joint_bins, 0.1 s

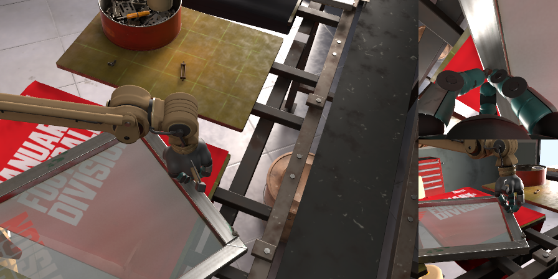R joints 23 80 99 0 84 -170, 777 -324 55, 10 -5 -99, -83 54 -11, 7, tips 0 -17 118, 10 6 120, -11 7 118. Torso joints 228. Camera 542 -850 1001, 27 52 -81, 92 -39 6

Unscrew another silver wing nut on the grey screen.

128 128 128 128 128 128 15 128 127 128 129 129 128 127 129 128 128
